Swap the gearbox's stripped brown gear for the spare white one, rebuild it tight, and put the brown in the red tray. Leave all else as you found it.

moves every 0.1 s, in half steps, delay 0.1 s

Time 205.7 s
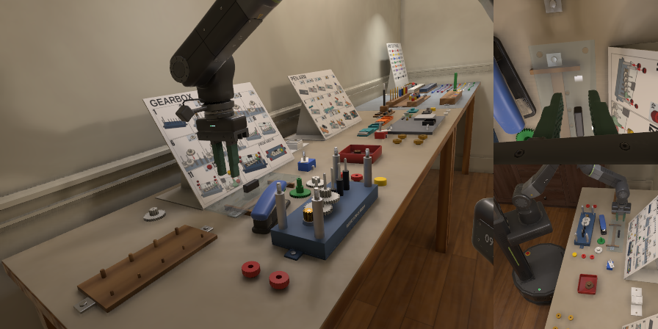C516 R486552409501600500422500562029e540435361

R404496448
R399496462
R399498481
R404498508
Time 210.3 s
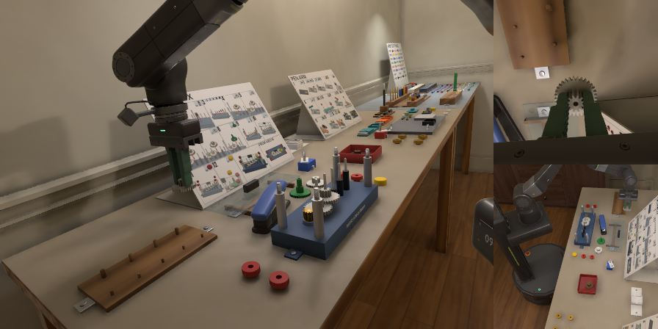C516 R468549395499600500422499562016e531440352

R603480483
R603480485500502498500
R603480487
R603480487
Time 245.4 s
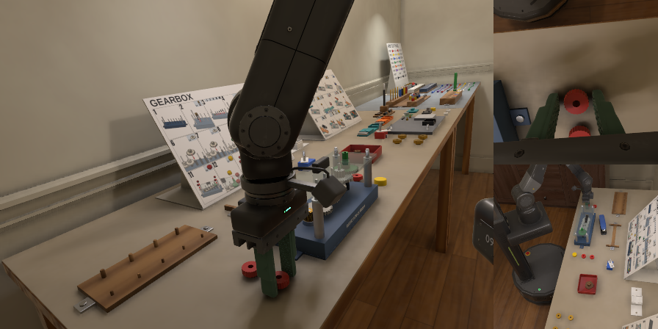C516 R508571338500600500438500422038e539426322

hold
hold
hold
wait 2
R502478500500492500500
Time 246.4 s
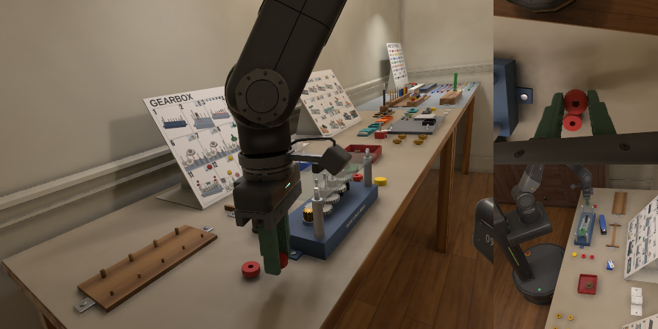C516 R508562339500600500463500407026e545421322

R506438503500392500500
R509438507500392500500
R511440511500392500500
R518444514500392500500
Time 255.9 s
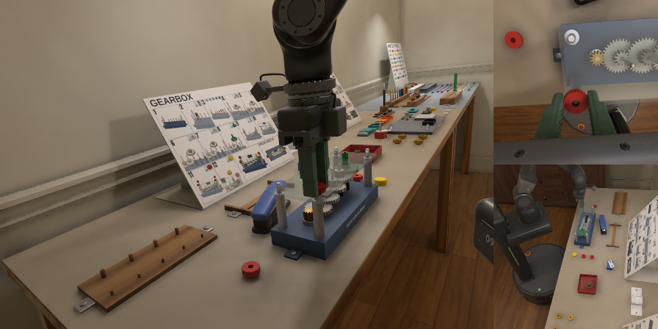C516 R526545355500600500560500580026e569408329

hold
hold
R502498500500550500500
R502498500500600500500
R502498500500620500500
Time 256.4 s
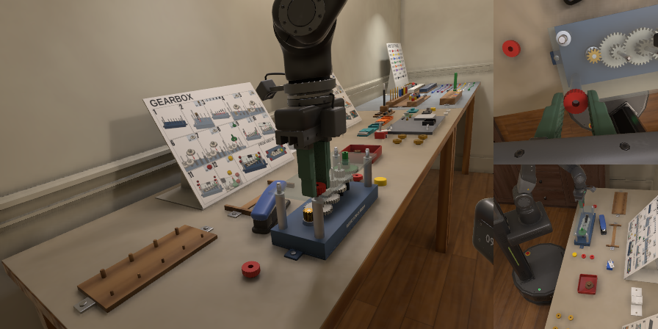C516 R526545355500600500577500563026e569408329

R502498500500620500500
R502498500500620500500
R502498500500620500500
R502498500500620500500
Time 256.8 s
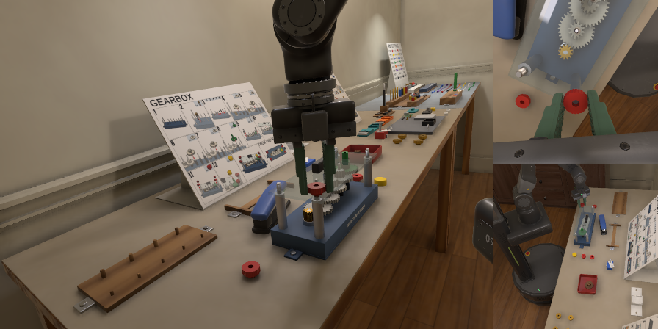C516 R526545355500600500598500480026e569408329

R502498500500620500500
R502498500500620500500
R502498500500620500500
R502498500500620500500
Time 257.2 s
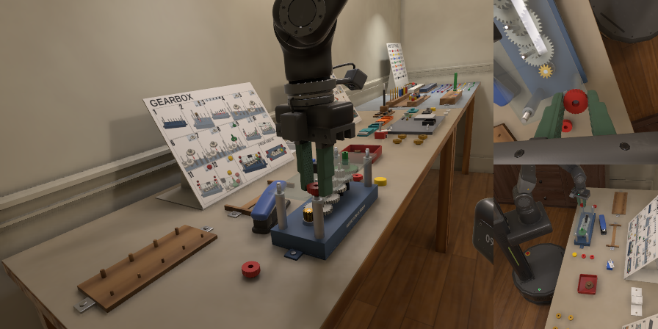C516 R526545355500600500546500411026e569408329

R502498502500620500500
R502498502500620500500
R502498500500620500500
R502498500500620500500
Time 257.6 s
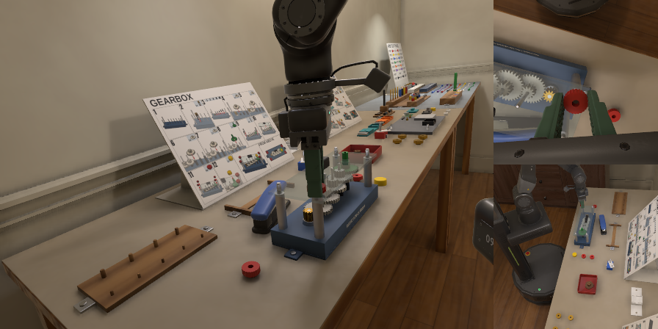C516 R526545355500600500460500408026e569408329

R502498500500620500500
R502498502500620500500
R502500502500620500500
R502500502500620500500
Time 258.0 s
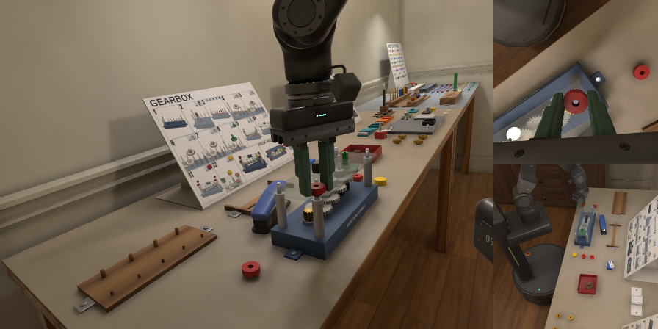C516 R526545355500600500404500474026e569408329

R502500502500620500500
R502500500500620500500
R502500500500620500500
R502500502500620500500
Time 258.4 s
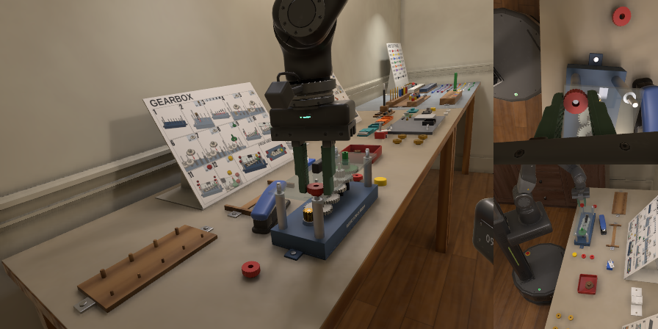C516 R526545355500600500419500558026e569409329

R502500502500612500514
R502498502500576500510
R502498502500536500500
R502498500500512500500
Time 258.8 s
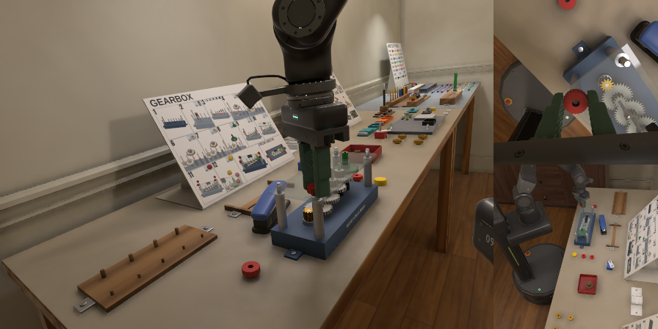C516 R526545355500600500473500596026e569409329

hold
hold
hold
hold
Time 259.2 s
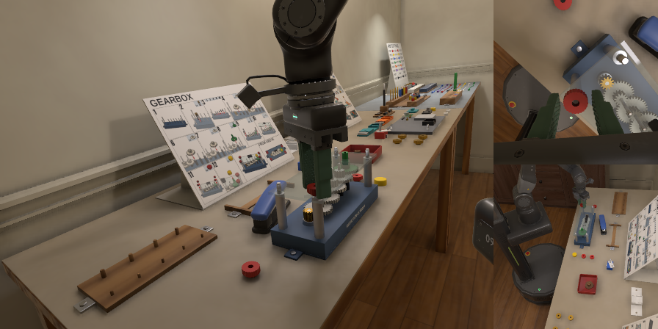C516 R526545355500600500476500597036e569409329

R502500500
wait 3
R500498500500450500500
R500498500500400500500
R502500500500382500500
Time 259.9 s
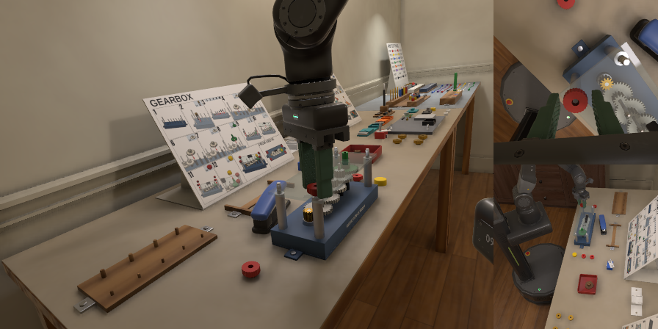C516 R526545356500600500462500593036e569409330

R502500500500382500500
R502500500500380500500
R500498500500380500500
R502498498500380500500
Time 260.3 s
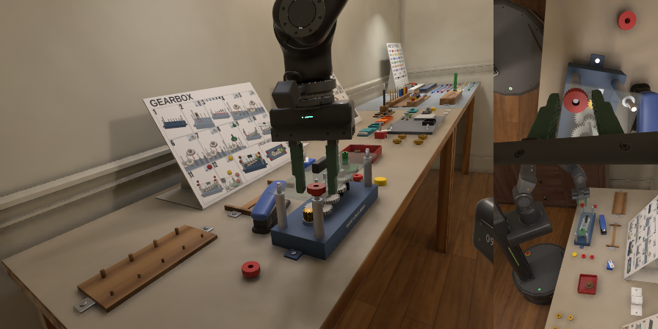C516 R526545356500600500405500530036e569409329

R502500498500380500500
R502500500500380500500
R500500500500380500500
R500498500500380500500
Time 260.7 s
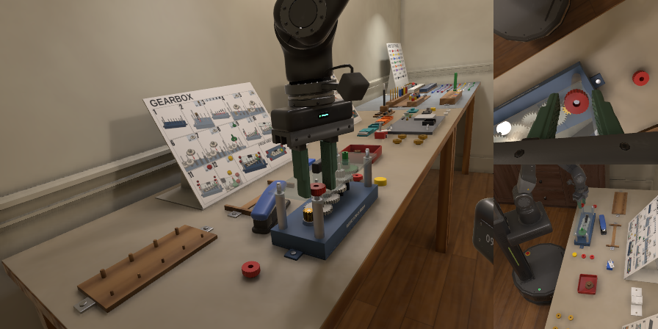C516 R526545355500600500417500444036e569409329

R502498500500380500500
R502498500500380500500
R502500500500380500500
R500500500500380500500
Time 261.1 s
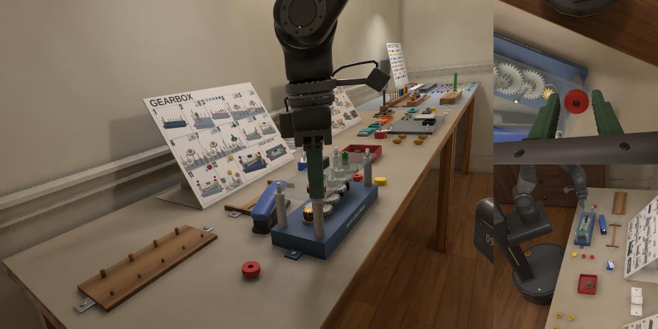C516 R526545356500600500491500400036e569408329

R500500500500382500500
R502498500500382500500
R502498500500380500500
R502500500500380500500
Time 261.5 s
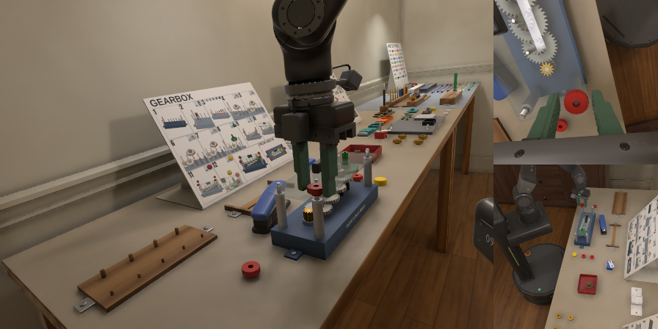C516 R526545356500600500571500430036e569409330

R502500498500380500500
R502500498500380500500
R502498500500380502500
R500498500500380502500
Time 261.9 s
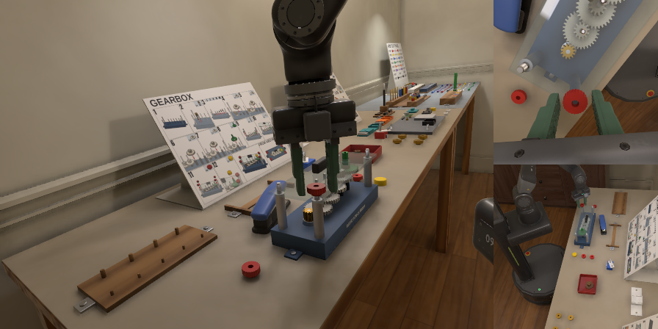C516 R526545355500600500599500512036e569409330

R500498500500388500479
R500500500500424500500
R502500500500464500500
R502500500500488500500
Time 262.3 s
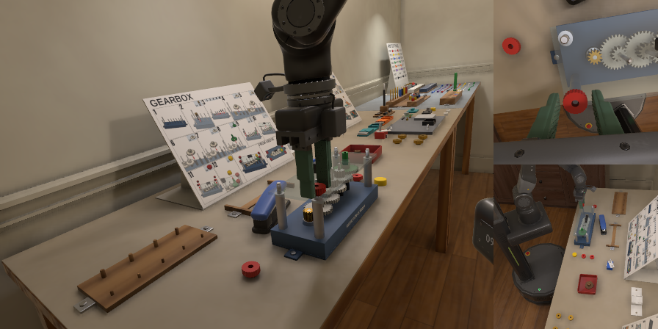C516 R526545356500600500564500577036e569409330

hold
hold
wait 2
R502498500500550500500
R502500500500598500500
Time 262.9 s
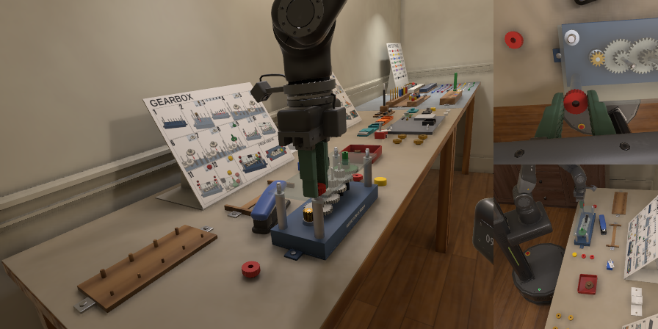C516 R526545355500600500560500580026e569409330

R502500500500618500500
R502500500500620500500
R502500500500620500500
R502500500500620500500
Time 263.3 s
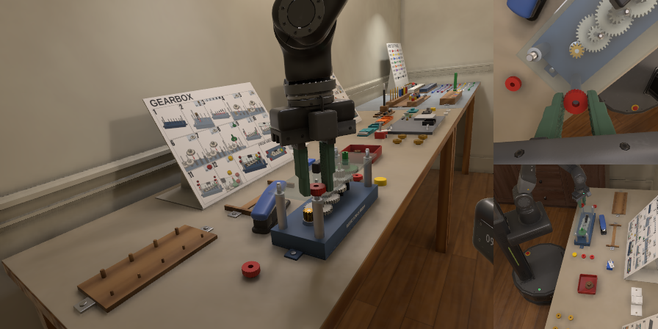C516 R526545355500600500599500513026e569409330

R502500500500620500500
R502500500500620500500
R502500500500620500500
R502500500500620500500
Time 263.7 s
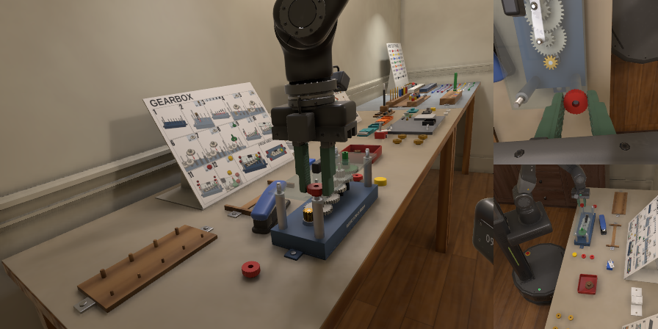C516 R526545355500600500573500431026e569409330

R502500500500620500500
R502500500500620500500
R502500500500620500500
R502500500500620500500
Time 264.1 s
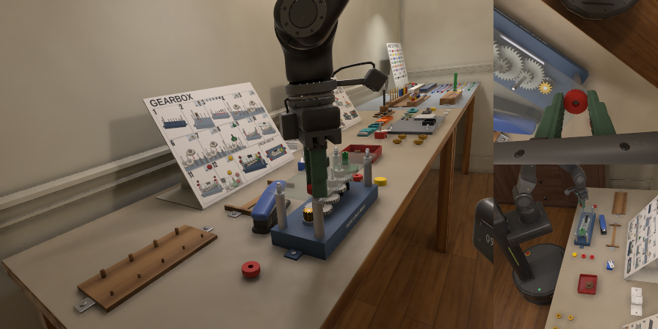C516 R526545355500600500492500400026e569409329

R502500502500620500500
R502500502500620500500
R502500502500620500500
R502500502500620500500
